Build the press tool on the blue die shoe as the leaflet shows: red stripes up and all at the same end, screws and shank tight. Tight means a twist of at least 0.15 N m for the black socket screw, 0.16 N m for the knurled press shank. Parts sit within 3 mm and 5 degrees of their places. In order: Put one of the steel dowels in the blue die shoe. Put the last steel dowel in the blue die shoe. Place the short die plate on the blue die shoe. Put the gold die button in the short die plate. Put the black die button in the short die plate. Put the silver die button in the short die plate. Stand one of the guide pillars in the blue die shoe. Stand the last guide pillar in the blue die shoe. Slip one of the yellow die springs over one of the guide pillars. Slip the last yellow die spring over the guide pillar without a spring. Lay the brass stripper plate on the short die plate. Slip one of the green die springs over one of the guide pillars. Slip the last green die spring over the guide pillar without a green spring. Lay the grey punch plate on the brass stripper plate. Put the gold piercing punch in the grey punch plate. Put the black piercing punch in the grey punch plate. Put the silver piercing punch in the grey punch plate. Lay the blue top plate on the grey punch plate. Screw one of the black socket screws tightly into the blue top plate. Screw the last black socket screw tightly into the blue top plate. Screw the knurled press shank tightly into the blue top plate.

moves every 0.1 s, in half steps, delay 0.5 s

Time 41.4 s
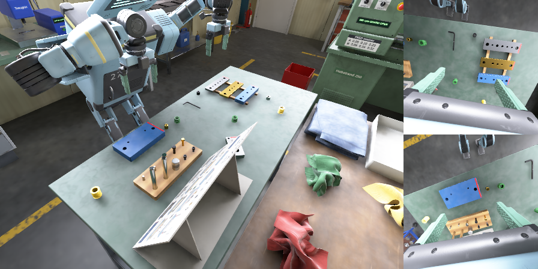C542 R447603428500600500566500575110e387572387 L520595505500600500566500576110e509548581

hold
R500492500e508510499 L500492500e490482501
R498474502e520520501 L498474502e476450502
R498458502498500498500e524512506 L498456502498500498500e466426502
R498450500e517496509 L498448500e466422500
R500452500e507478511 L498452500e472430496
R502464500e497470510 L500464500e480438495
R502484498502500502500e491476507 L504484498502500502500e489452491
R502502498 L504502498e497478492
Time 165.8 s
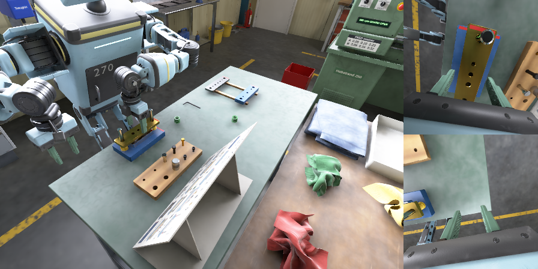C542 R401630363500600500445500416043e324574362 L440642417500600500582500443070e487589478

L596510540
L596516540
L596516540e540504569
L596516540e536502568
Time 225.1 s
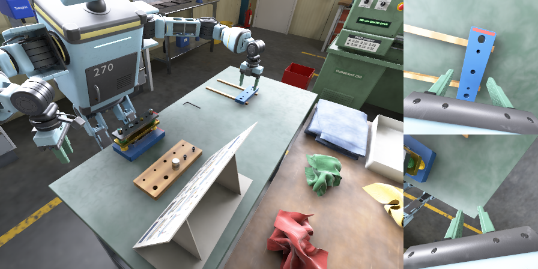C542 R400629363500600500519500402032e323575362 L569649520500600500582500443074e509587568

L500514500
hold
hold
hold
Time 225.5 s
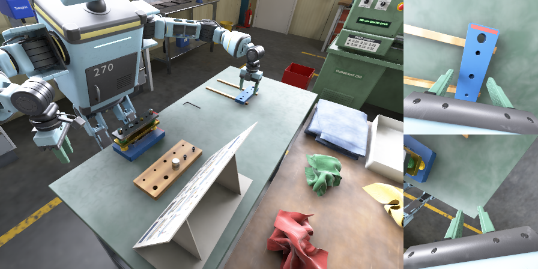C542 R400629363500600500519500402032e323575362 L570656519500600500582500443074e509590565

L500500500500500500460
L500500500500500500460
L500500500500500500460
L500500500500500500460
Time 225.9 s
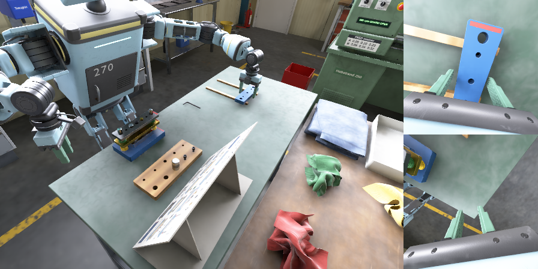C542 R400629363500600500519500402032e323575362 L570660519500600500582500443074e509591565

L500500500500500500490
L500500500500500500490
L500500500500500500490
hold
hold
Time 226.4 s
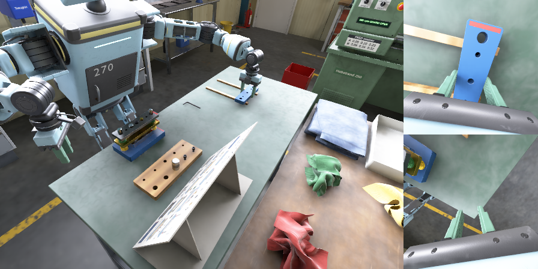C542 R400629363500600500519500402032e323575362 L570660519500600500582500443056e509591565

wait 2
L500478500
L496456498
L483434485
L462426469e497470518
L439440452e497474516
L420464439e497486510
L412476430e500492500
L412478430e505496490
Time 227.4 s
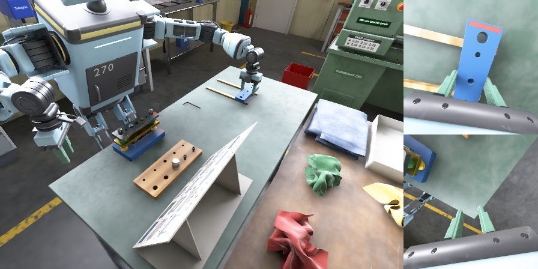C542 R401629363500600500519500402032e323575362 L570656519500600500582500443056e509590566

L412478430e507496482
L411478428e510496475
L411476428e510496469
L410480430e513498459
